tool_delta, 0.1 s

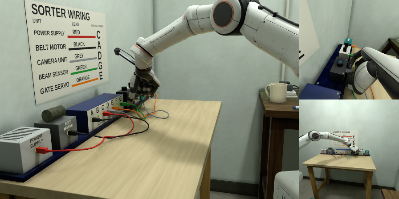R -82 263 1240, -38 91 16, 42 1 91, 1, tips 20 51 152, 30 82 156, 9 64 89, -15 61 79, -31 59 72. Base. Camera 303, -1 20 98, 100 3 0

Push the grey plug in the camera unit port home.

R501499500502499493499t507517493i499481489m500500500r500501500l501500500 B500500500
